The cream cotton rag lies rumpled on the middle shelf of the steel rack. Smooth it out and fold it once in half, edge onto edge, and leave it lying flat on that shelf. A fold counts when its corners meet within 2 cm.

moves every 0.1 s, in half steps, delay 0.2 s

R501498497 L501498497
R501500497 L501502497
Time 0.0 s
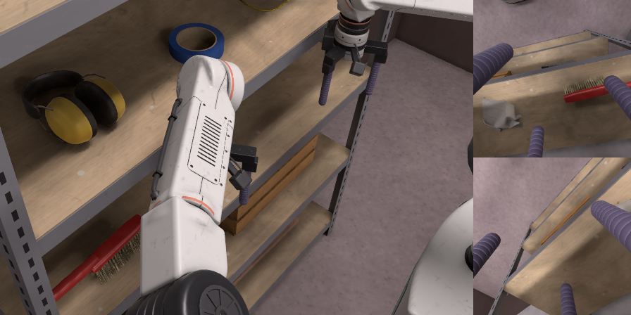C546 R569715508500600500436500423116e666666502 L497708423500600500436500423116e494644324

R501508497e496508502 L501508497e499510503
R501518497e496520500 L501518497e499522503
R501526497e496530500 L501526497e499532503
R501534497e496536500 L499534498e499538503
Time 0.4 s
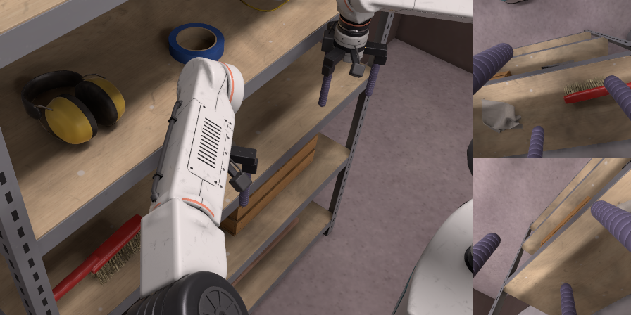C546 R569717508500600500436500423116e666668502 L498711423500600500436500423116e494646324

R501542497e496542502 L499544498e497542504
R501550497e497544504 L501550497e495544504
R501544497e496540502 L501544497e497542504
R501540497e496540502 L501542497e499542503
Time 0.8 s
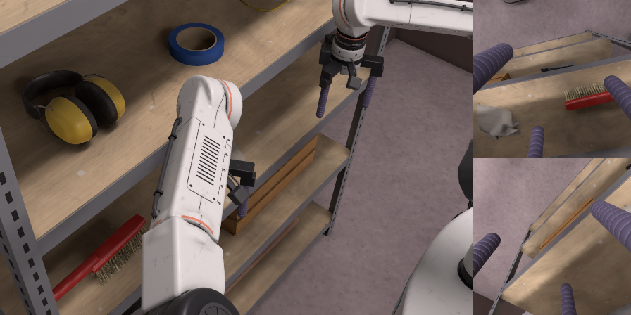C546 R569727508500600500436500423116e666677502 L497720423500600500436500423116e493655324

R501538497e496540502 L501540497e499542503
R499536498e496538500 L501536497e499540503
R499536498e496538500 L501536497e499540503
R501538497e496540502 L501540497e499542503
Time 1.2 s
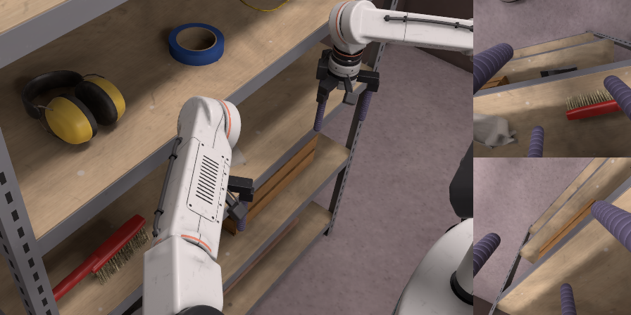C546 R569736508500600500436500423116e666686502 L497730423500600500436500423116e493664324

R501538497e496540502 L501538497e499542503
R502538499e496540502 L501540497e499542503
R502536499e496540502 L501538497e499542503
R501538497e496540502 L501538497e499542503
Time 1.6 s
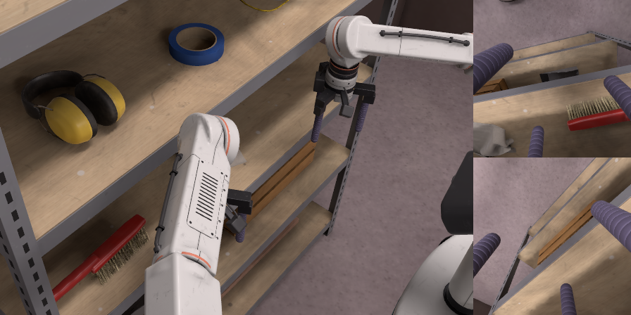C546 R569745508500600500436500423116e666695502 L497739423500600500436500423116e493674324

R501540497e496540502 L501540497e499542503
R501538497e496538500 L501538497e499540503
R501536497e496538500 L499538498e499540503
R501536497e496540502 L499538498e499540503
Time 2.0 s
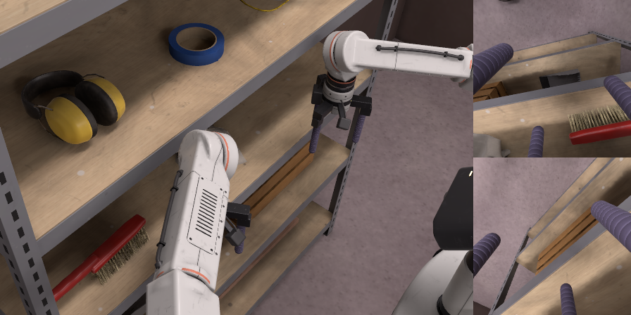C546 R569754508500600500436500423116e666704502 L497748423500600500436500423116e493683324

R501538497e496540502 L502538499e499540503
R499538498e496538500 L502538499e499540503
R499538498e496538500 L501538497e499542503
R501538497e498540501 L501538497e499542503
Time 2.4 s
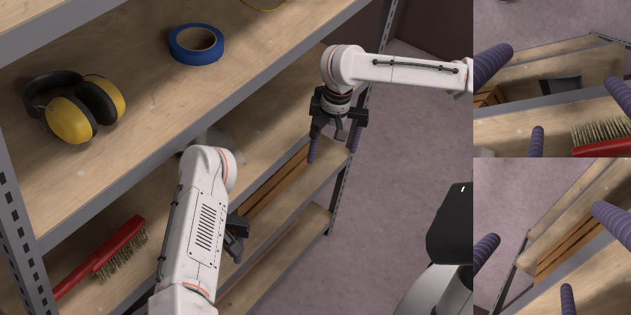C546 R569763508500600500436500423116e666713502 L498757423500600500436500423116e493691324

R501536497e498540501 L501538497e499542503
R502534499e496540500 L501536497e499540503
R502530499e496536500 L499530498e501538502
R501522497e495530498 L499522498e504532503
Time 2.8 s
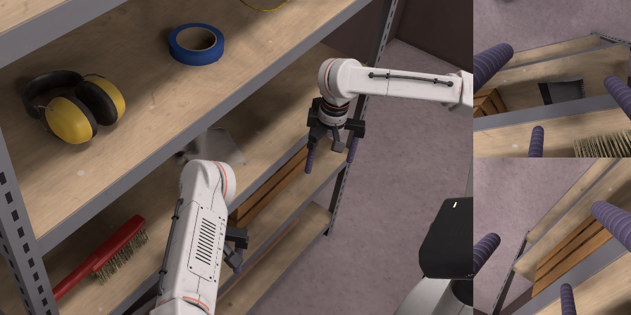C546 R569772508500600500436500423116e666722502 L498765423500600500436500423116e493701324

R501512497 L501512497e502518504
hold
hold
hold
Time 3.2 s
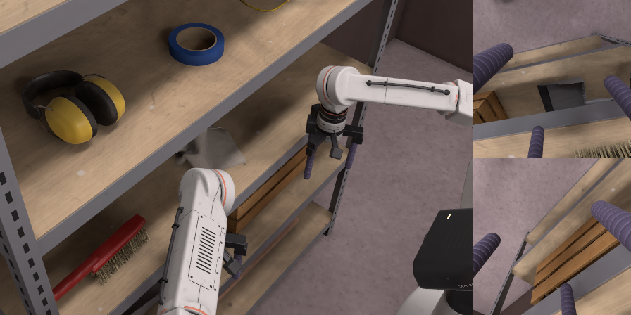C546 R569775508500600500436500423116e666726502 L497768423500600500436500423116e494705324

R499500498
hold
R498492496499500507494 L503498505503494501496
R495472494496496524500 L505496524507480505500
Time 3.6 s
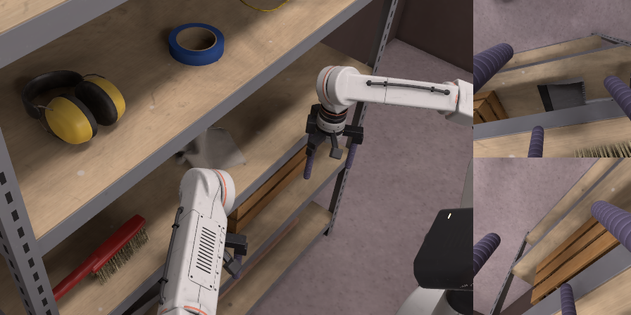C546 R569775508500600500436500423116e666726502 L497769423500600500436500423116e494705324

R490454494491494542485 L510494539512464510492
R490442494490492556500 L514490551515454513500
R493438495489492561491 L514490556517452512496
R493438495490492563500 L512488556519448511500
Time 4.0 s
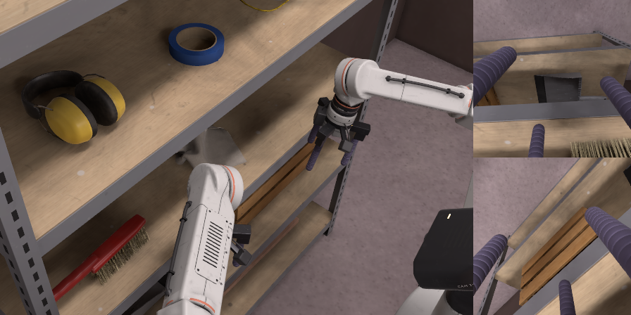C546 R567766507472596494442478422101e678738502 L499768431493600506456503410108e495703329

R493440495491492564492 L509486556523446511495
R496446495491492564500 L510484557527446509500
R499448494490494563492 L513482558529444508495
R500454496491494560500 L510480557532444507500
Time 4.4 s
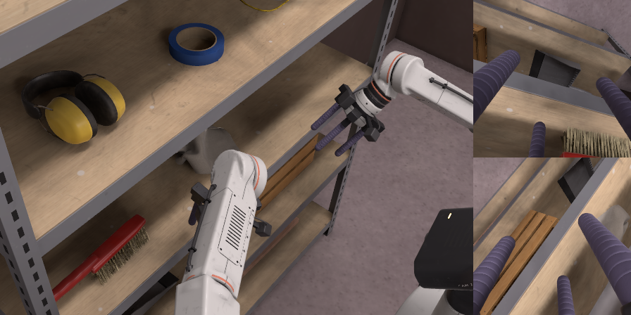C546 R566754507431571485465449421084e691760500 L502765444480597517495516401099e499699336

R501460497494496556500e539580466 L509478556534444506500
R500468496495498549494e531568467 L508478554535444503495
R501472497496498546500e525564468 L507478552538448500500e527484529
R504478498498498537500 L508478549539450499494e527482527
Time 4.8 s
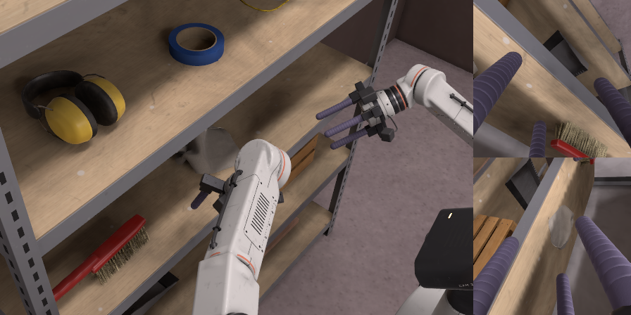C546 R566745506409537479491436424070e699779494 L504760457466590527535539415089e505695343

R500486496498498519500 L507474546541450498500e524486526
L507476546543450497494e507504532
R499498498500500500500 L507476546545450496500e483522539
L507476546547452495495e473532544
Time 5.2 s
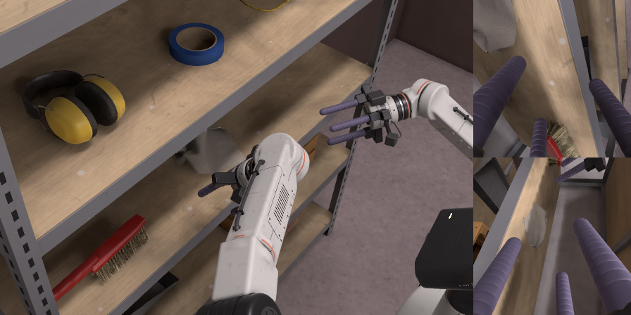C546 R566742506405521478503434425070e701785490 L506755468454581538563559450077e510693349

L507476546547456492500e484524541
L508476543549458492494e504510536
L507478541549462492500
L504482540547466491495
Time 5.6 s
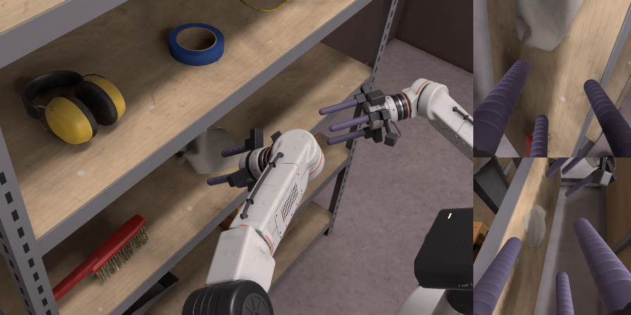C546 R566742506405521478503435424070e701786490 L507751479444568547576565498066e507697358

L500484538542470491500
L497486535538476491494
L493490532532482493500
L490492529526484494495
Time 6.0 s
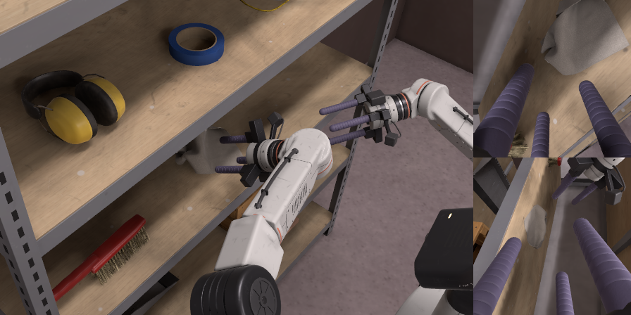C546 R566742506405521478503434425070e701786490 L507747488437557553577554535055e509699365

L487494528520488495500
L481496525514494497495
L471502527506498499500
L460508533502500499494
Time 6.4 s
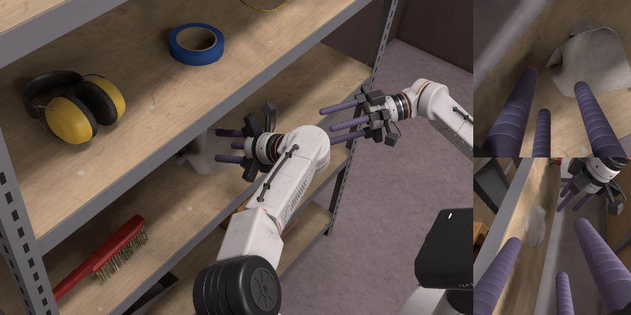C546 R566742506405521478503434425070e701786490 L504746495434551555575544550045e510701369

L449512541499500498500
L439518548496500497495
L436522551498500496500
L435524554498502496496
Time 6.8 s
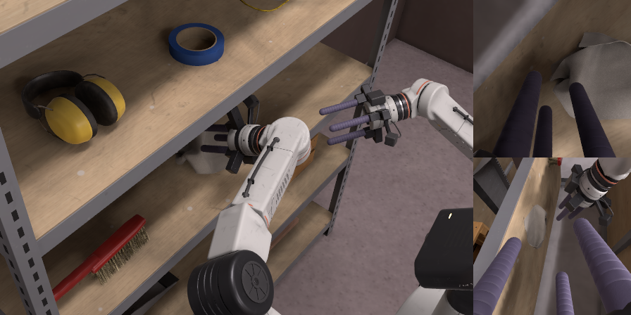C546 R566742506405521478503435424070e701786490 L493750505434553554575543550034e507707376

L439520548498502496500
L450518540498500496500
L469508524499500498500
L490502507
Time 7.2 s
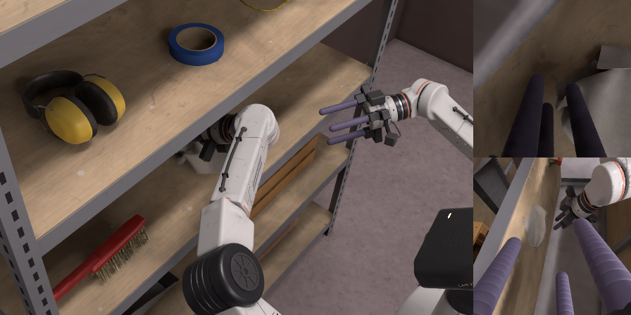C546 R566743506405521478503434425070e701786490 L480755516436556553577542549030e505716385

hold
hold
hold
hold
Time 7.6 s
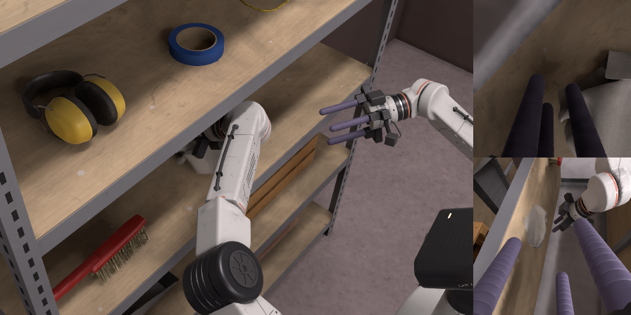C546 R566742506405521478503434425070e701786490 L478755517436556553577542549030e505717385

R500498496 L501496497
R499496494 L500494496
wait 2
R501498497
hold
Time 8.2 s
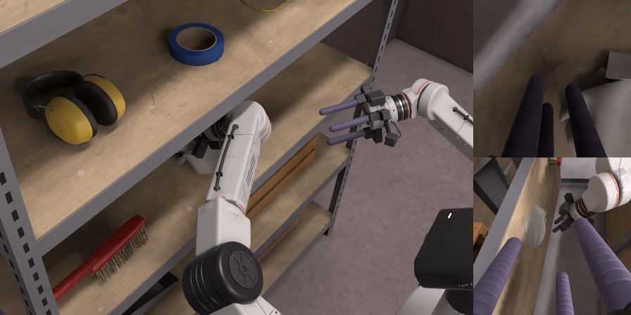C546 R566742506405521478503434425070e701785490 L478755517436556553577542549030e505717385

L498502501499504498497
L493518512495516494500
L484534521491524491496
L484544521491524491500
L490540516494520492500
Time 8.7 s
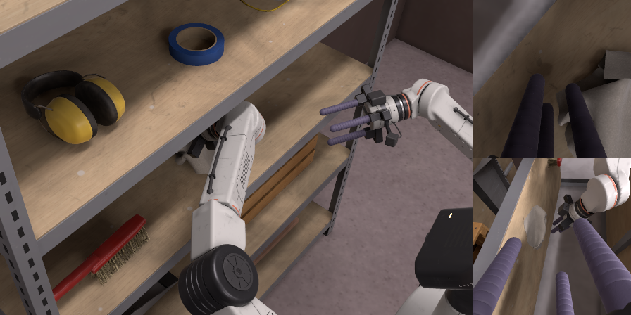C546 R566742506405521478503435424070e701786490 L476759520444561556583540539026e502721386

L495536507
L500530500500504500500
L504528498
L501520497
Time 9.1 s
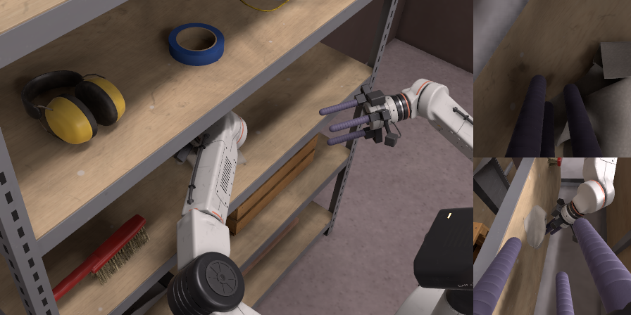C546 R566742506405521478503434425070e701786490 L475769522451564559587539530026e498727386

L499510498
hold
hold
L509506496497502499500
L518506496
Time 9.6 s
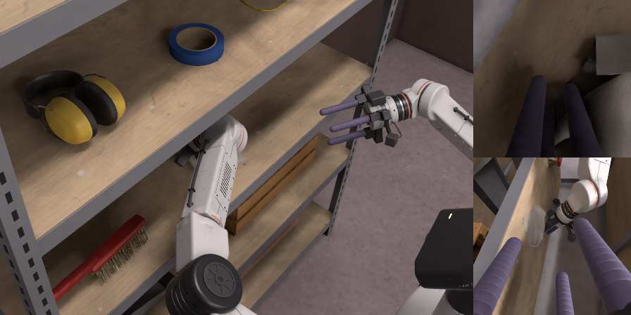C546 R566742506405521478503435424070e701786490 L475770522451564560587539530025e497728386

L526506494496504497500
L535504494496506497500
L549504492496510495500
L564504489496514495500
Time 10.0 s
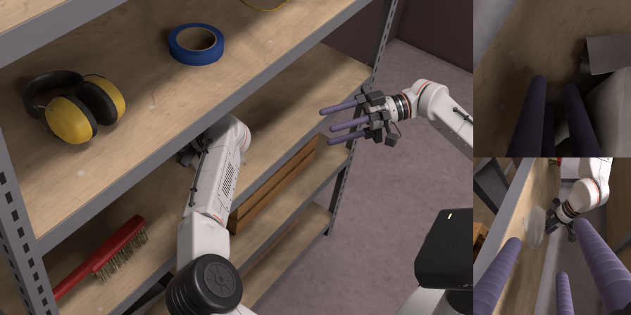C546 R566742506405521478503434425070e701786490 L479770522453565560588539527025e497727385

L578506487494518496500
L591506487491520495500
L594506488491520495500
L590506488491516495500
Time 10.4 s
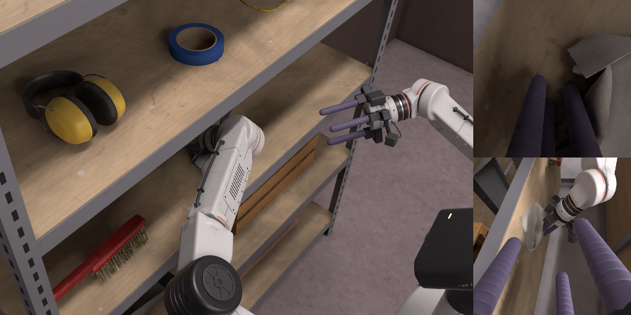C546 R566742506405521478503434425070e701786490 L494770520462568563591537516025e497724383

L582506487493512495500
L578504487494508496500
L573504486492506497500
L572506487492504497500
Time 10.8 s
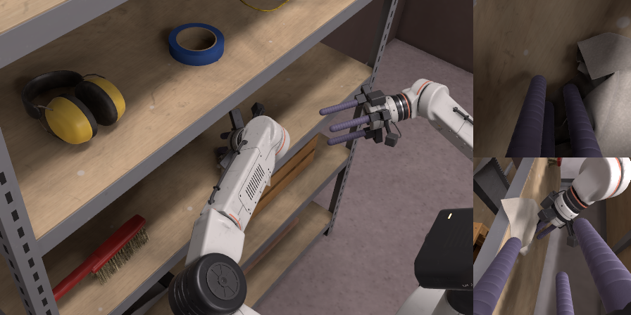C546 R566742506405521478503434425070e701786490 L512770518470572563593535504025e500722384

L568504489494504496500
L562504490494504496500
L556504491494504496500
L545504492
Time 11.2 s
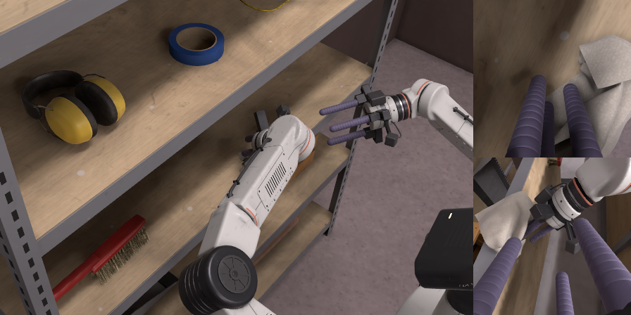C546 R566742506405521478503434425070e701786490 L527770516474575561594534500025e505719387

L525504492497502499500
hold
hold
hold
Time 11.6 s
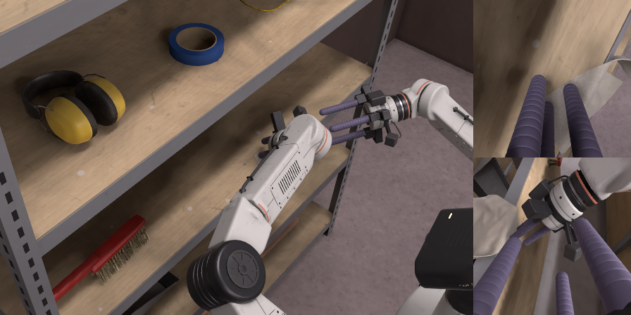C546 R566742506405521478503434425070e701785490 L535770514476576560595533497025e506718388

hold
hold
hold
hold
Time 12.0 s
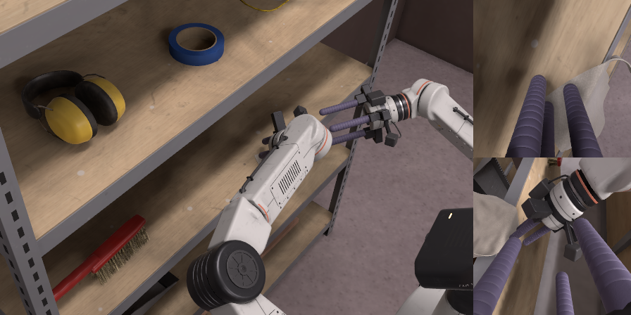C546 R566742506405521478503435424070e701785490 L535770514476576560595532497025e506719388

hold
hold
hold
hold
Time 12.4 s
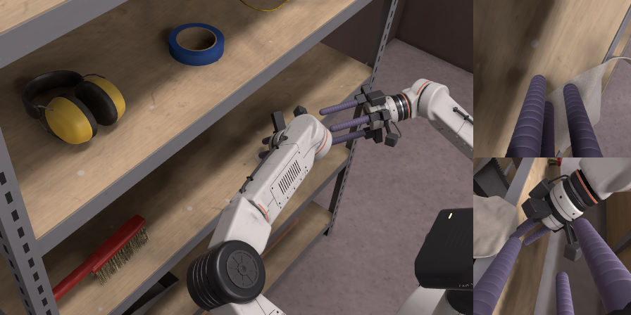C546 R566742506405521478503434424070e701785490 L535770514476576560595532497025e506719388

hold
hold
hold
hold
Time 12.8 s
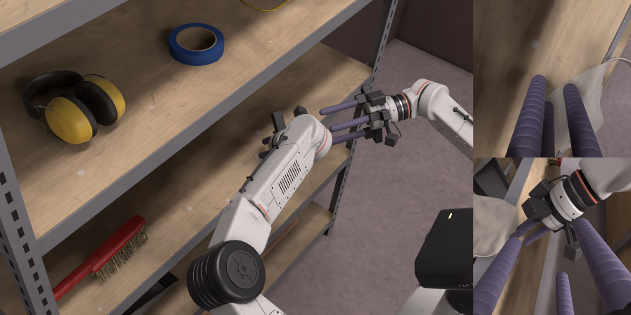C546 R566742506405521478503434424070e701785490 L535770514476576560595532497025e506719388

hold
hold
hold
hold
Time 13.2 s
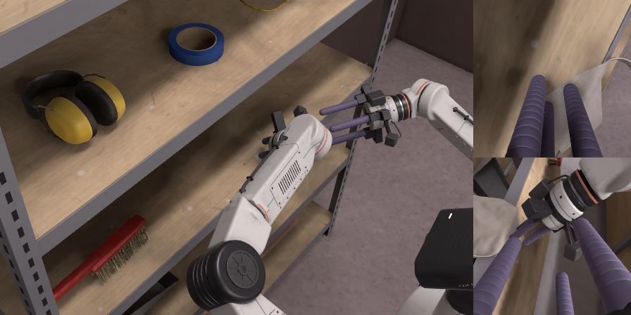C546 R566742506405521478503434425070e701785490 L535770514476576560595532497025e506719388

hold
hold
hold
hold
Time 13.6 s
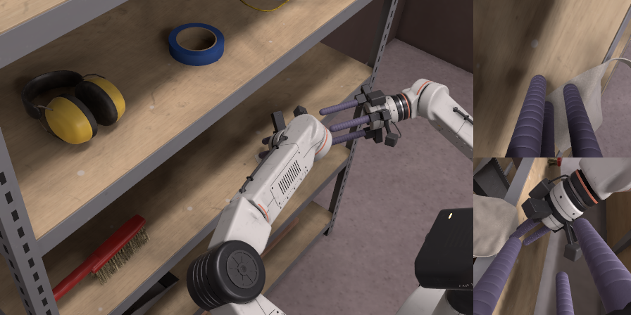C546 R566742506405521478503434425070e701785490 L535770514476576560595532497025e506719388

hold
hold
hold
hold
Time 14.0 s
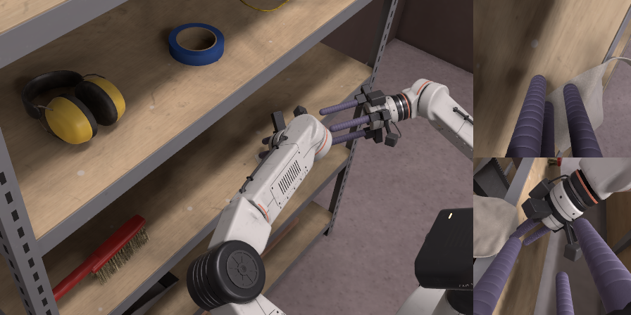C546 R566742506405521478503434424070e701785490 L535770514476576560595532497025e506719388

hold
hold
hold
hold
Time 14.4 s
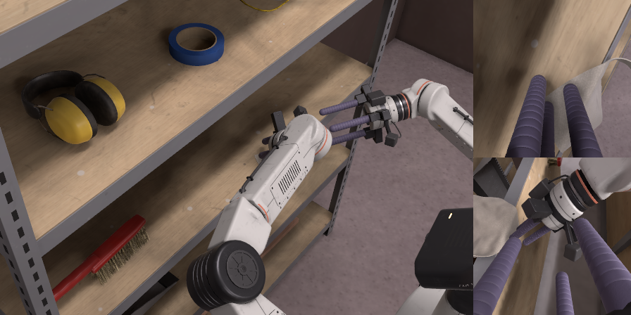C546 R566742506405521478503434424070e701785490 L535770514476576560595532497025e506719388

hold
hold
hold
hold
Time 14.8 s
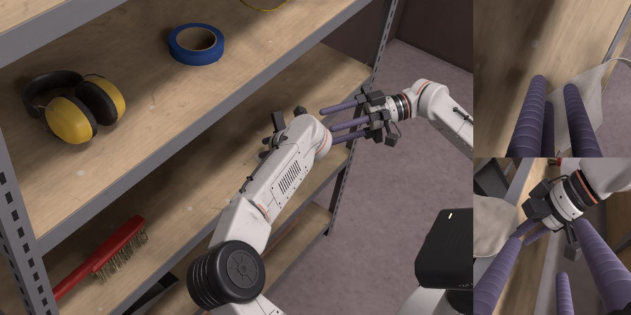C546 R566742506405521478503434424070e701785490 L535770514476576560595532497025e506719388

hold
hold
hold
hold
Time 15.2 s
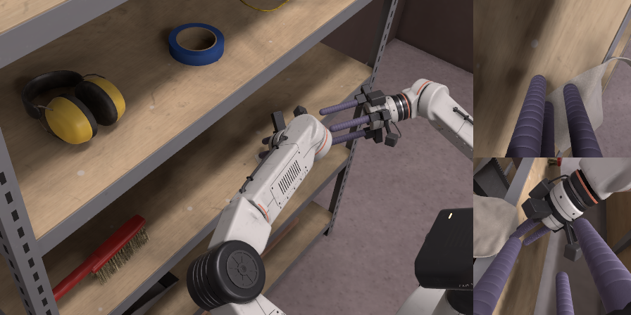C546 R566742506405521478503434424070e701785490 L535770514476576560595532497025e506719388

hold
hold
hold
hold
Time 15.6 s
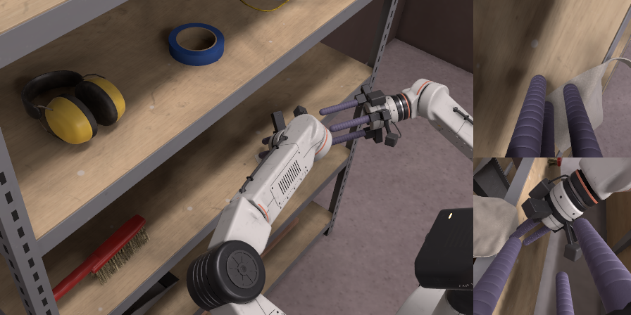C546 R566742506405521478503434424070e701785490 L535770514476576560595532497025e506719388

L488504495500494500500
L474504493501488502500
L463504492504484503500
L458504491504484503500
L455504491504482503500
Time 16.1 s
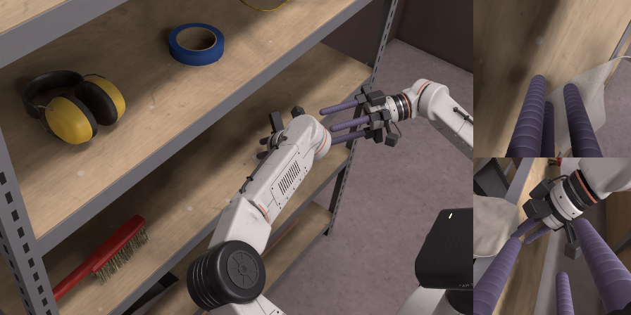C546 R566742506405521478503435424070e701785490 L531770514472575559594533503026e506718387

L451504491504482503500
L451504491504482503500
L451504491504482503500
L450504489504484503500
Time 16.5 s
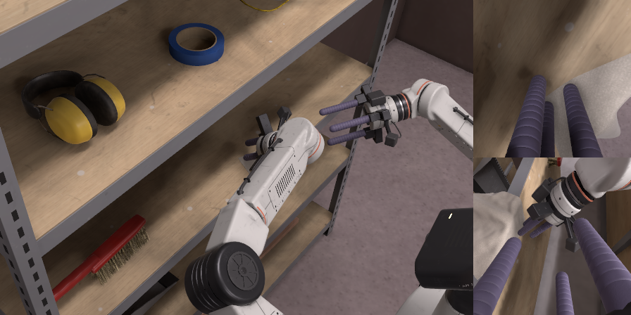C546 R566742506405521478503435424070e701785490 L521770512463573558593534516025e505717385

L448504490504484505500
L444502490504484505500
L441502489504484505500
L440504487504484505500
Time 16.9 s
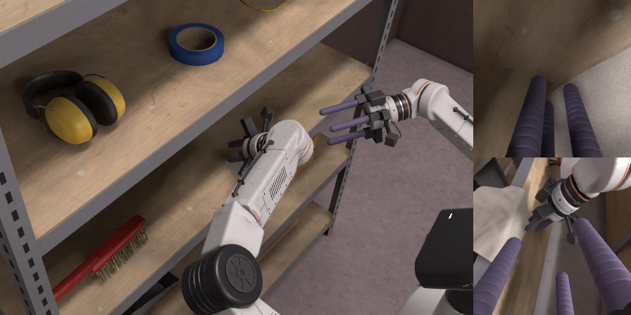C546 R566742506405521478503435424070e701785490 L511770511455570556589536528025e504716383

L440502487503484505500
L440502487503484505500
L443502488504484505500
L446502489504486505500
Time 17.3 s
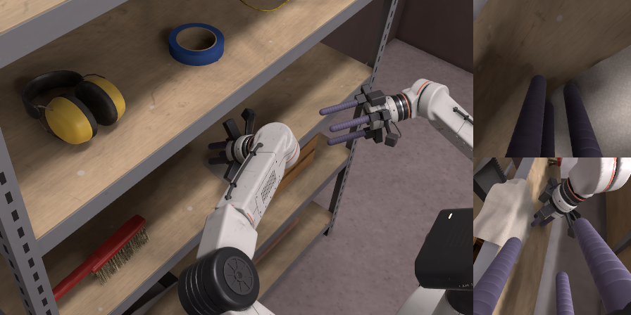C546 R566742506405521478503434424070e701785490 L498770509446566552584538539026e503716382

L450504489503488505500
L455504491502488504500
L463504492502490504500
L477504493
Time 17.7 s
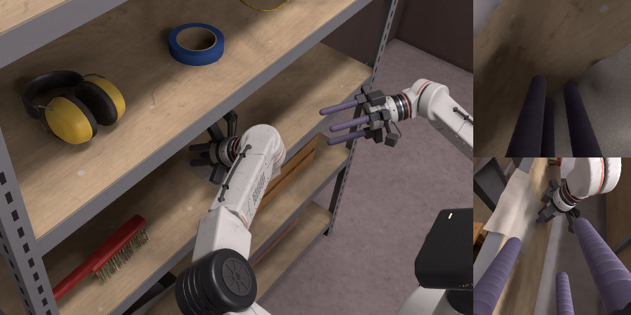C546 R566742506405521478503435424070e701786490 L487770507439563549579539548025e502716381

L491504495500498500500
hold
hold
hold
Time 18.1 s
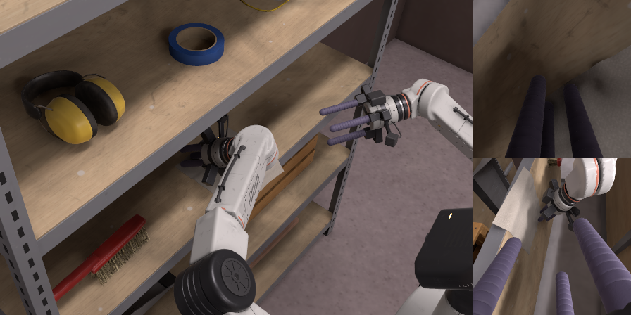C546 R566742506405521478503434425070e701786490 L484770506437562547577540550025e502716381

L498504496
R498500496
R485508492 L489504492
R472518487 L480504485
R460526482 L478504482
R455530480 L481502485
R453532481 L488490488
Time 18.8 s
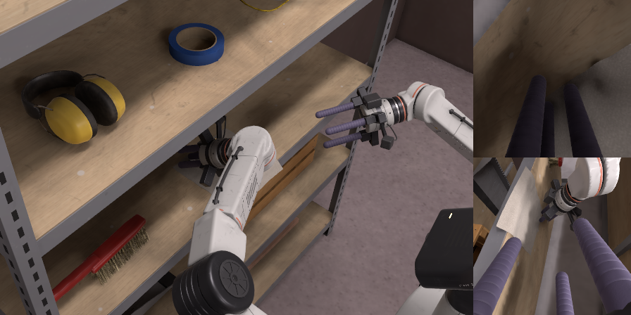C546 R562745504405521478503434425070e700784491 L481770505437561547577540550025e500716379

R450534480 L498476492500500500505
R452532479 L508466494501502502500
R456530479 L514468493499504503519
R463526483 L522472494499510507500
